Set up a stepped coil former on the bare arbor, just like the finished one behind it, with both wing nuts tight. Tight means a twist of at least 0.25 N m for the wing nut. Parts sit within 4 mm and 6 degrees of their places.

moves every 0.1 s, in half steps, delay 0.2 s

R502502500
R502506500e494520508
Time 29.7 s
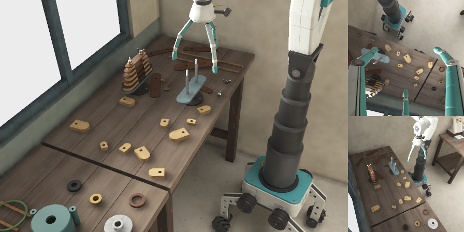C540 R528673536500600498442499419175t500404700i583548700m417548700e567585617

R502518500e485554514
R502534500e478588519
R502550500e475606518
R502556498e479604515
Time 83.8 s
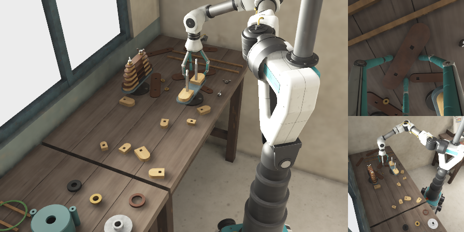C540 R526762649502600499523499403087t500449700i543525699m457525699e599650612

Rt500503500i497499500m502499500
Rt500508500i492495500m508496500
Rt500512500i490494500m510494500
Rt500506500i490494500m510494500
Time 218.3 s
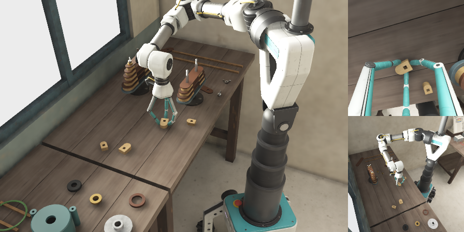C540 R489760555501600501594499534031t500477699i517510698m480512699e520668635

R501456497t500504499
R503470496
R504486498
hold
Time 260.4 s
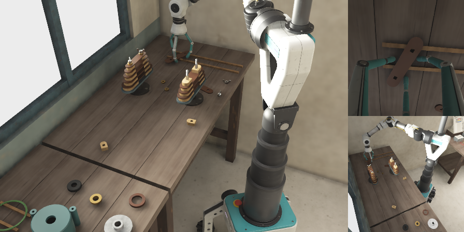C540 R508762692502600500562498422071t500458699i537521700m464521699e582648660

Rt500502500i497498499m503498500
Rt500504499i495496498m505497499
Ri496497499
Rt500505499i495497499m505497499
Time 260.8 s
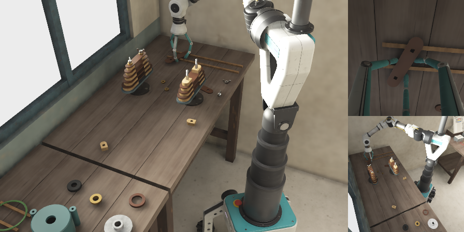C540 R508762692502600500562498422054t500466700i528517700m471517700e582648660

Rt500505500
Ri498497500m502497500
R503496496
R503490496i498496500
R503486496
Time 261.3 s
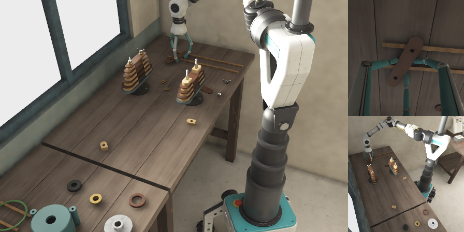C540 R508762692502600500562498422050t500467700i526516699m474517699e582648660

R503484496
R503486496
R501490497
R501494497
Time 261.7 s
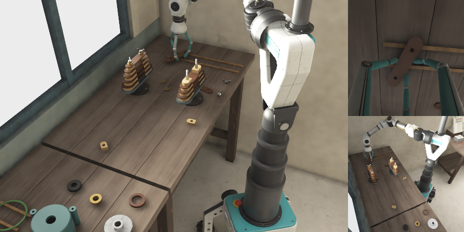C540 R508760692502600500562499422050t500467700i526516699m474516699e583647660

Ri499496499m501496499
R501498497
hold
hold
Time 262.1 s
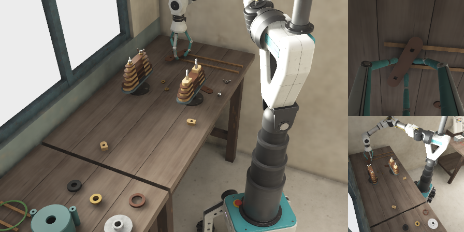C540 R508759692502600500562498422050t500466700i526516699m474516699e583647660

hold
R502492495t500505499m500497500
R502480490
R506452472500498500500e520494499
R511428450500492500500e543490497
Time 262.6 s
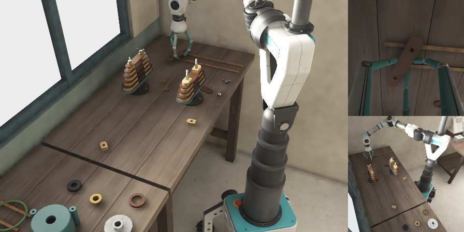C540 R508758692502600500562498422050t500466700i526516699m473516699e584647660

R516406414500486500500e557482494
R519396386500482500500e563478491
R520390365500480500500e557476490
R521388358500478500500e548480489
